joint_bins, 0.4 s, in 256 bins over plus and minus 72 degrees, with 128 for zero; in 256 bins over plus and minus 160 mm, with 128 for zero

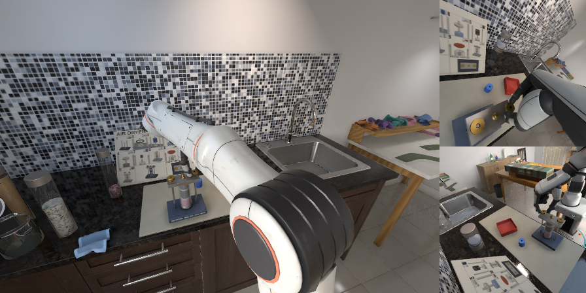R joints -21 9 86 -61 86 49, 640 99 198, 0 -1 -100, 69 -72 0, 10, tips 21 44 176, 22 89 178, 9 62 98, -14 57 87, -29 57 78. Torso joints 430. Camera 31 136 618, 86 -20 -46, -23 -97 0

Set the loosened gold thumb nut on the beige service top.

138 116 141 162 90 85 0 129 129 129 128 128 128 128 128 124 128 129 124 128 129 125 128
